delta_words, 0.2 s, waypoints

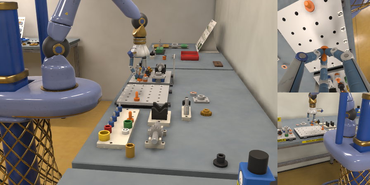R 4 345 1378, 0 100 -1, -53 1 85, 6, tips 0 -9 147, 10 6 146, -11 7 147. Base. Camera 446, 0 30 95, 100 1 0

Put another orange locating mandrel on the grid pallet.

R right 4 away 29 tipaway 0 close 6t500512494i486493491m516490491 B500500500
